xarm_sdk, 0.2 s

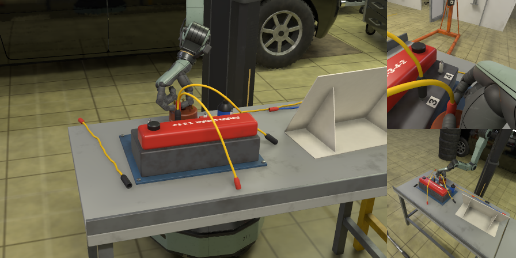R 457 359 119, 9 42 -90, 94 -33 -6, 9, tips 23 35 127, 25 72 130, 8 54 77, -13 52 68. Base. Camera 1417 1546 843, -58 -67 -46, -76 65 2
arm.set_servo_cartesian([457.3, 359.3, 119.2, -176.1, -25.4, 69.0])
arm.set_gripper_position(68)
arm.move_thumb(23.4, 35.0, 127.5)
arm.move_index(25.2, 72.2, 129.6)
arm.move_middle(7.9, 54.4, 76.7)
arm.move_ring(-13.4, 52.1, 68.3)
base.move(0.0, 0.0, 0.0)

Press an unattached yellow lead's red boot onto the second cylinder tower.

arm.set_servo_cartesian([456.8, 360.1, 127.1, -176.5, -25.5, 69.0])
arm.set_gripper_position(114)
arm.move_thumb(23.4, 29.0, 128.5)
arm.move_index(24.2, 76.2, 129.6)
arm.move_middle(7.9, 53.4, 78.7)
arm.move_ring(-13.4, 51.1, 70.3)
base.move(-0.2, 0.0, 0.0)
